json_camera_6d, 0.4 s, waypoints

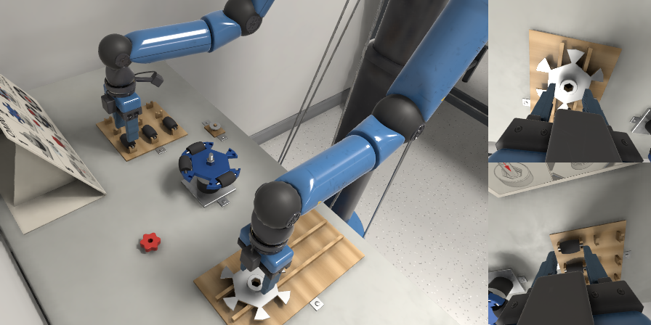R -299 -84 1054, -11 69 71, -63 -60 49, 51. L 26 222 818, -12 69 71, -64 -60 48, 52. Base. Camera 796, 11 -69 -71
{"right": {"position": [-0.299, -0.084, 1.054], "rotation": [-0.770, 0.397, -0.500, -0.630, -0.601, 0.492], "gripper": 0.051}, "left": {"position": [0.026, 0.222, 0.818], "rotation": [-0.763, 0.395, -0.512, -0.636, -0.603, 0.482], "gripper": 0.052}, "base": [0.000, 0.000, 0.000]}

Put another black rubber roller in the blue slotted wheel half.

{"right": {"position": [-0.301, -0.073, 1.069], "rotation": [-0.766, 0.399, -0.505, -0.633, -0.606, 0.482], "gripper": 0.051}, "left": {"position": [0.027, 0.222, 0.817], "rotation": [-0.762, 0.395, -0.513, -0.636, -0.602, 0.482], "gripper": 0.052}, "base": [0.000, 0.000, 0.000]}
